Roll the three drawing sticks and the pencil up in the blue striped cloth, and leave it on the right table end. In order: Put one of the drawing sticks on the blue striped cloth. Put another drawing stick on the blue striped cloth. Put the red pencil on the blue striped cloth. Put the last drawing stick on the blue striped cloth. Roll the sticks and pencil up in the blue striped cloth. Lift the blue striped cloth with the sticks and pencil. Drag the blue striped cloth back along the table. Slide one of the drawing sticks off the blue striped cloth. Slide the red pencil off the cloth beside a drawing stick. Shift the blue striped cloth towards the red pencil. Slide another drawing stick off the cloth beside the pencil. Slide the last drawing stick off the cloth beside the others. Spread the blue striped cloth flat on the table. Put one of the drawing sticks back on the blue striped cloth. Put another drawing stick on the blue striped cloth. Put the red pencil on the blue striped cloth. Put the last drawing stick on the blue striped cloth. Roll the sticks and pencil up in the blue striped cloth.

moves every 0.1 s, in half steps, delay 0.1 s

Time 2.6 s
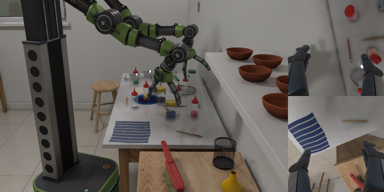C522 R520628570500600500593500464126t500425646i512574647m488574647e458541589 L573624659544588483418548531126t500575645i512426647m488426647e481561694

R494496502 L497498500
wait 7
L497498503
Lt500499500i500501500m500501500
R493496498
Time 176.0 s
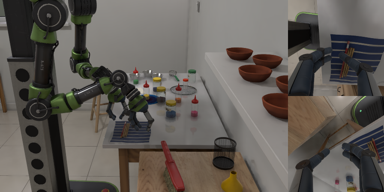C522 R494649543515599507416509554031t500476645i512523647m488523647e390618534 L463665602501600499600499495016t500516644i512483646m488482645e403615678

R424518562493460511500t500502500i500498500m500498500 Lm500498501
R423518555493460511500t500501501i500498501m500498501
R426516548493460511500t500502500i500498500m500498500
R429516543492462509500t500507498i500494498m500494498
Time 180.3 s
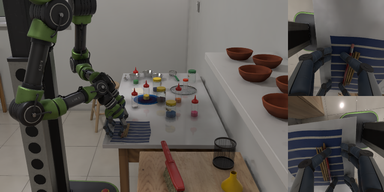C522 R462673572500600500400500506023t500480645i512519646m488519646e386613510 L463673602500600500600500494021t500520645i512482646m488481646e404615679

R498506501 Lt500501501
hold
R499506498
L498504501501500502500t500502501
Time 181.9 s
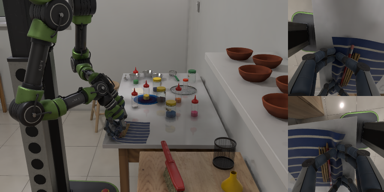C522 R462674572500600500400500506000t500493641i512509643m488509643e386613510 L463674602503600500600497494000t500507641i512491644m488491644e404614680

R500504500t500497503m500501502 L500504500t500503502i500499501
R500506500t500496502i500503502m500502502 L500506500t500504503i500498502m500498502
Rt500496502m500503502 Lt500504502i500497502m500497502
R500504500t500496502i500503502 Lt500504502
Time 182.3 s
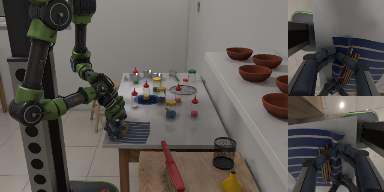C522 R462674572500600500400500506000t500492642i512509644m488508644e386613510 L463674602504600500600496494000t500508643i512492644m488492644e404614680

Rt500496502 L500504500i500496502m500496502
Rt500496502i500504502m500504502 Lt500505502
Lt500503502i500497502m500497502
Rt500500501i500500501m500500501 Lt500499500i500500501m500500501
R499504498t500504499i500497500m500497500 Lt500498499i500501500m500501500
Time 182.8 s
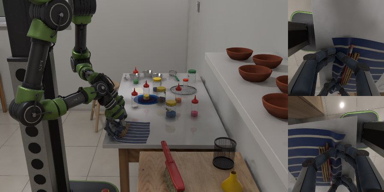C522 R462673572500600500400500506003t500490643i512510645m488510645e386613510 L463673602504600500600496494002t500510644i512491645m488491645e404614680

Lt500504502i500496502m500496502
Rt500507497i500495498m500495498 L498504501t500503501i500498501m500498501
Ri500496499m500496499 Lt500498500i500501500m500501500
Rt500504499 Lt500493498i500504499m500504499
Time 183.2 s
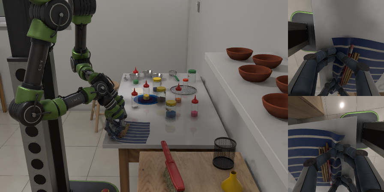C522 R462674572500600500400500506000t500494642i512507644m488507644e386613510 L463673602504600500600496494002t500510644i512491645m488491645e404614680

Rt500503499i500498500m500498500 Lt500492497i500505498m500505498
R500504500 Li500505499m500505499
Rt500502500i500499500m500499500 Lt500498500i500502500m500503500
Rt500501500 L500504500t500501501i500500501m500500501
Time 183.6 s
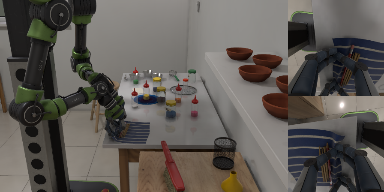C522 R462674572500600500400500506000t500494643i512506644m488506644e386613510 L463674602504600500600496494000t500504642i512495644m488495644e404614680

Rt500500501i500500501m500500501
Rt500499501i500501501m500501501 Lt500502501i500499501m500499501
Lt500503501i500498501m500498501
Rt500502499i500498500m500498500 L500504500t500499500i500501500m500501500
Rt500506497i500495498m500495498 Lt500495498i500504499m500504499
R500504500t500508497i500494498m500494498 Lt500493497i500505498m500505498
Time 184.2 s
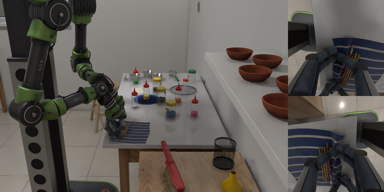C522 R462673572500600500400500506000t500494643i512506645m488506645e386613510 L463673602504600500600496494000t500506643i512495645m488495645e404614680

Li500505498m500505498
Lt500494497i500505498m500505498
Ri500494498m500494498
hold
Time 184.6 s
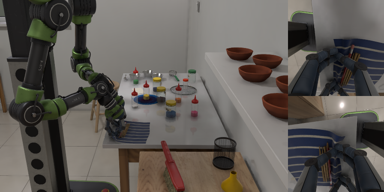C522 R462673572500600500400500506000t500495643i512506645m488506645e386613510 L462674602504600500600496494000t500504642i512496644m488496644e404614680

Rt500508496
hold
Rm500493497
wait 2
R499502498498500501500 L500502500501500502500
R499500498 L501500502
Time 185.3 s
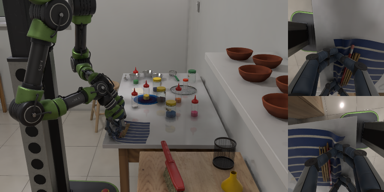C522 R462673572500600500400500506000t500495643i512506645m488506645e386613510 L462674602504600500600496494000t500504642i512496644m488496644e404614680

R500498500500500503500 L501496502500500503500
R500496500 L503494500501500504500
R502492499500500503500 L502490499501500504500
R502490499500500503500 L502490499499498506500
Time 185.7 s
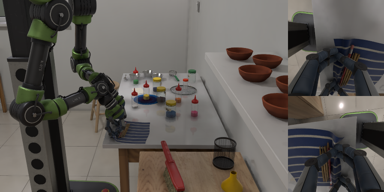C522 R462673572499600500400499506000t500495643i512506645m488505645e386614510 L463673602502600500600498494000t500504642i512496644m488496644e404614679

R502490499500500503500i500494497 L500488500499500506500
R500490500500500503500 L501488502499500506500
R500502500500500500500m500494498 L500502500500500500500t500502503i500500502m500500502
hold
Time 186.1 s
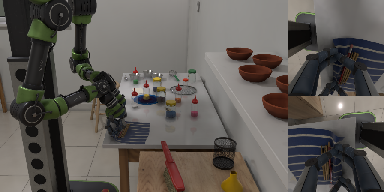C522 R463672572497600500400497506000t500495643i512506645m488504644e386614511 L463671602499600500600501494000t500504642i512496644m488496644e403615678

Lt500501503i500501502m500501502
Ri500493498 L497500500500500497500t500497501i500504501m500504501
L497500500t500496500
Lt500497498i500503498m500503498
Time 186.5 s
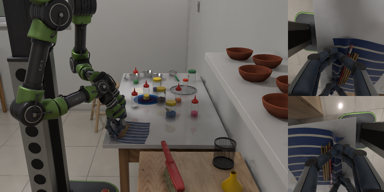C522 R463672572497600500400497506000t500495643i512506645m488503644e386614511 L463672602500600500600500494000t500505646i512496647m488496647e404615678

L500500500t500491496i500508496m500508496
Lt500486493i500512494m500512494
Lt500486493
hold
Li500511495m500511495
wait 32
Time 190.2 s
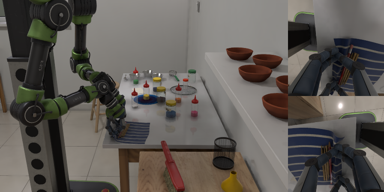C522 R463672572497600500400497506000t500495643i512505645m488503644e386614511 L463672602500600500600500494000t500503645i512498647m488498647e404615678

L500498500t500490495i500509496m500509496
L500494500t500489495m500510496
L498488501t500493497i500506497m500506497
L498484501t500499499i500500499m500500499
L500484500499500498500t500508500i500491499m500491499
L503488500t500504500i500496499m500496499
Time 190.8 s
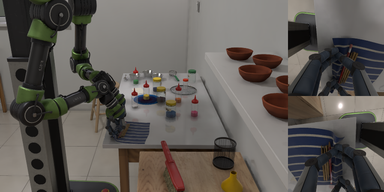C522 R463672572497600500400497506000t500495643i512505645m488503644e386614511 L463671602500600500600500494000t500504645i512497647m488497647e404615678

L504492499t500510501i500491500m500491500
L507494499t500505501i500496501m500495501
Lt500508500i500492500m500492500
L507498499t500503500i500496500m500496500
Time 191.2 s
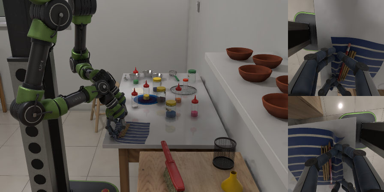C522 R463672572497600500400497506000t500495643i512505645m488503644e386614511 L464669602501600500600499494005t500512646i512490646m488490646e403615678

L506500501t500505500i500494500m500494500
L506502501
L503506500t500504500i500496500m500496500
L503510500m500498500
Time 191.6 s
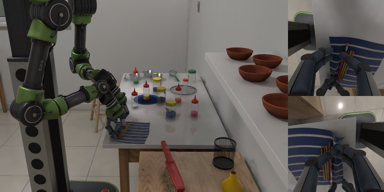C522 R463672572497600500400497506000t500495643i512505645m488503644e386614511 L465669602501600500600499494016t500517646i512484646m488484647e403615677

L502514499
L500516500
L500516500
L500512500
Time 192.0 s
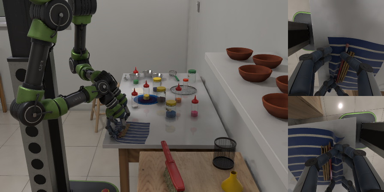C522 R463672572497600500400497506000t500495643i512505645m488503644e386614511 L465671602501600500600499494021t500520646i512482646m488482647e403615677

hold
hold
hold
hold
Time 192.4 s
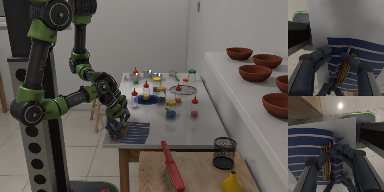C522 R463672572497600500400497506000t500495643i512505645m488503644e386614511 L465673602501600500600499494021t500520646i512481646m488482647e403615677

hold
hold
hold
L500502500
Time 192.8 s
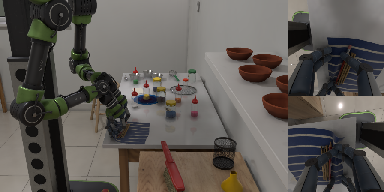C522 R463672572497600500400497506000t500495643i512505645m488503644e386614511 L465673602501600500600499494021t500520646i512481646m488482647e403615677

hold
L500504500
L498504501
L498506501
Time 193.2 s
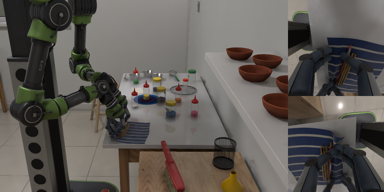C522 R463672572497600500400497506000t500495643i512505645m488503644e386614511 L465673602501600500600499494021t500519646i512482646m488482647e403615677

hold
L500504500
hold
Li500500501
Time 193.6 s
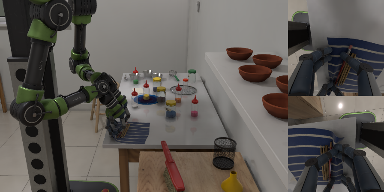C522 R463672572497600500400497506000t500495643i512505645m488503644e386614511 L465673602501600499600499494020t500519645i512482646m488482646e403615677

hold
hold
hold
L498504501501500502500m500499501
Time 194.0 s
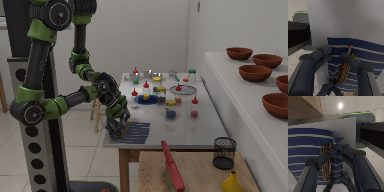C522 R463672572497600500400497506000t500495643i512505645m488503644e386614511 L465673602501600500600499494020t500519645i512482646m488482646e403615677

L498504501501500504500t500499500
Lt500496498i500503499m500503499
Lt500492497i500506498m500505498
Lm500505498
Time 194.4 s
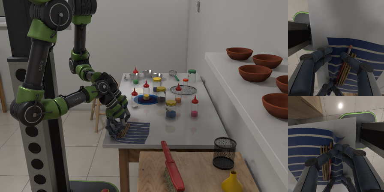C522 R463672572497600500400497506000t500495643i512505645m488503644e386614511 L465673602499600500600501494019t500518645i512483647m488482647e403615676

Lt500493498i500505498m500505498
Lt500493497i500506498m500506498
L500502500t500494498m500506499
L500502500t500495498i500504499
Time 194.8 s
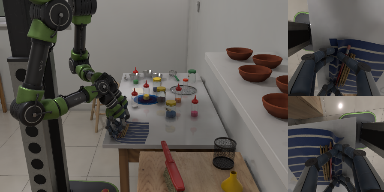C522 R463672572497600500400497506000t500495643i512505645m488503644e386614511 L465673602499600500600501494003t500510642i512489644m488489644e403615676

L500504500t500497500i500503500m500503500
L500504500
L500506500t500500501
Lt500501501i500500501m500499501
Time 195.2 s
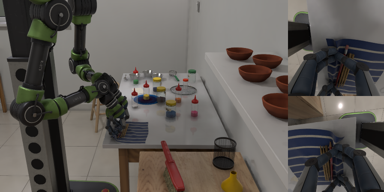C522 R463672572497600500400497506000t500495643i512505645m488503644e386614511 L465674602499600500600501494000t500505641i512493643m488493643e403615676

Lt500503502i500498502m500498502
L500504500t500504502i500497502m500496502
L500504500500500503500t500502502i500498502m500498502
Lt500501501i500499501m500499501
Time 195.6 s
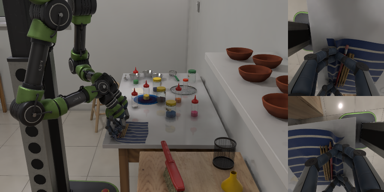C522 R463672572497600500400497506000t500495643i512505645m488503644e386614511 L465674602499600500600501494000t500507642i512494644m488493644e403615676

Lt500498500i500501500m500501500
L498504501t500495498i500504499m500504499
Lt500495498
Lt500495498i500504499m500504499
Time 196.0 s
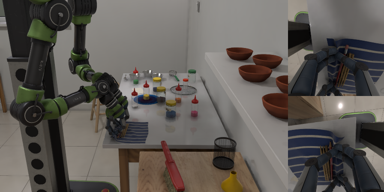C522 R463672572497600500400497506000t500495643i512505645m488503644e386614511 L465674602498600500600502494000t500505642i512494644m488494644e403615676

Li500504499m500504499
hold
Lt500495498
Li500504499
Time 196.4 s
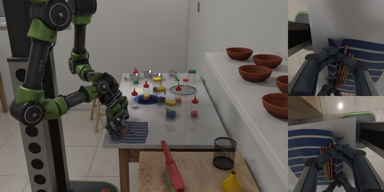C522 R463672572497600500400497506000t500495643i512505645m488503644e386614511 L465674602498600500600502494000t500504642i512495644m488495644e403615676

Lm500504499
hold
hold
R498498501 Li500505499
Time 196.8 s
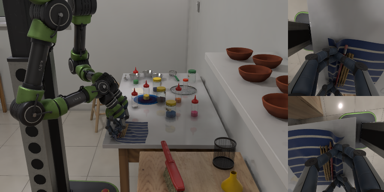C522 R463672572497600500400497506000t500495643i512505645m488503644e386614511 L465674602498600500600502494000t500504642i512495644m488495644e403615676

L500502500
R500496500 L501500502501500502500
R503496500 L501498502m500504498
R503494500 L502494499t500494498
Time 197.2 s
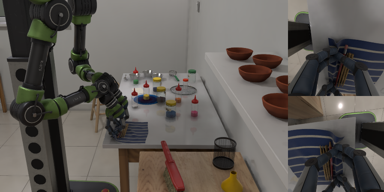C522 R462672572497600500400497506000t500495643i512505645m488503644e386614511 L465673602498600500600502494000t500504642i512496644m488495644e403616675

R503492503 L502492499m500505498
R503490503 L502490499
R503490503500500503500 L503490500500500503500i500505498
R503490500 L503490500t500494498
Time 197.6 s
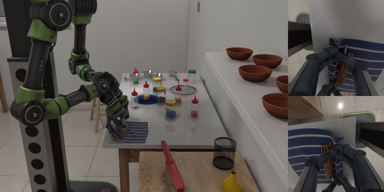C522 R463671572497600500400497506000t500495643i512505645m488503644e387614512 L466672602497600500600503494000t500503642i512496645m488496644e403616675

R503492500501500504500 L503490500501500504500
R504494502 L502492499501500504500t500494497m500505498
R504494502501500504500 L503492500501500504500t500494497i500506498
R504494502501500504500 L503494500501500504500m500506498
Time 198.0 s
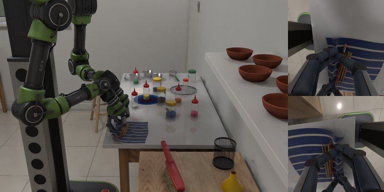C522 R464669572495600500400495506000t500495643i512505645m488503644e387614513 L466671602495600500600505494000t500503643i512496645m488496644e403616673

R498500501500500500500 L500500500500500500500t500494497
L497502500i500506497
R496504498
hold
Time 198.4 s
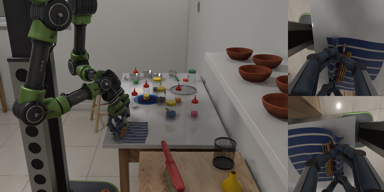C522 R464669572494600500400494506000t500495643i512505645m488503644e387615514 L467670602494600501600506494000t500503643i512496645m488496645e403616673

hold
hold
hold
hold
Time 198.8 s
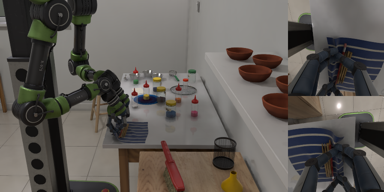C522 R464669572495600500400495506000t500495643i512505645m488503644e387615514 L466670602494600501600506494000t500503643i512496645m488496645e403616673

hold
hold
hold
hold
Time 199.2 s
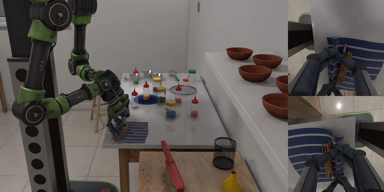C522 R464669572495600500400495506000t500495643i512505645m488503644e387615514 L466671602494600501600506494000t500503643i512496645m488496645e403616673

hold
hold
L497498500500500497500t500493497m500506498
L497496500499500496500t500491495i500508496m500508496
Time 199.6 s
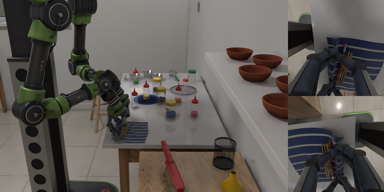C522 R464669572495600500400495506000t500495643i512505645m488503644e387615514 L466671602494600501600506494000t500503643i512496645m488496645e403616673

L496494501498500494500t500495497i500504498m500504498
L494490502499500493500t500504501i500497501m500497501
L491490502499500493500t500512503i500490502m500490502
L491492502499500493500t500510503i500492502m500492502
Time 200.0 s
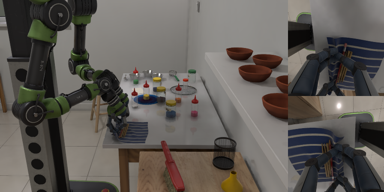C522 R464669572495600500400495506000t500495643i512505645m488503644e387615514 L466670602497600500600503494000t500504643i512496645m488496645e403616675

L493496501t500511502i500490501m500490501
L494498499t500505500i500495500m500495500
L494500499500500497500t500506500i500493500m500493500
L494502499i500496500m500496500
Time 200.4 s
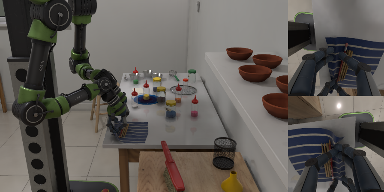C522 R464669572495600500400495506000t500495643i512505645m488503644e387615514 L465669602500600500600500494013t500516645i512486647m488486646e403615677

L493504501t500505500i500494500m500495500
L493506501t500504500m500496500
L496510501
L497514500
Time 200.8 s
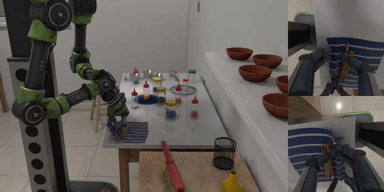C522 R464669572495600500400495506000t500495643i512505645m488503644e387615514 L464669602501600500600499494024t500521645i512480646m488480646e403615678

L500514500
L500512500
hold
hold
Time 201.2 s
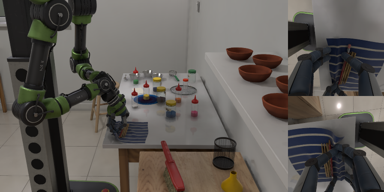C522 R464669572495600500400495506000t500495643i512505645m488503644e387615514 L464672602501600500600499494026t500522645i512479647m488479646e403615678

hold
hold
L499502498
L497506500
L500508500
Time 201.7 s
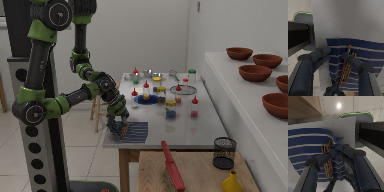C522 R464669572495600500400495506000t500495643i512505645m488503644e387615514 L464672602501600500600499494026t500522645i512479647m488479646e403615678

L498508501
L500508500
L498508501
hold
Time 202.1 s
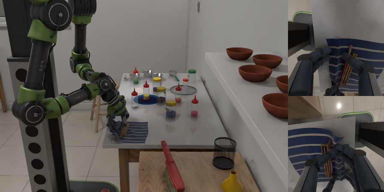C522 R464669572495600500400495506000t500495643i512505645m488503644e387615514 L464673602501600500600499494026t500522645i512479646m488479646e404615678

Li500499501
L498506501
hold
Lt500500501m500499501
Li500498502
hold
L498506501
Lt500501500
Lt500499500i500500501m500501500
Lt500495498i500503499m500503499
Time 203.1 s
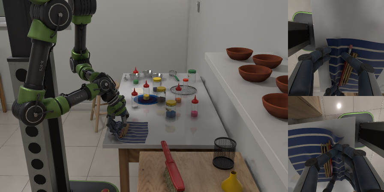C522 R464669572495600500400495506000t500495643i512505645m488503644e387615514 L464673602502600500600498494026t500522646i512479647m488479647e404615678

Lt500492497i500505498m500506498
Lt500489496i500508497m500509497
Lt500490497i500508498m500509498
L501504502t500492498
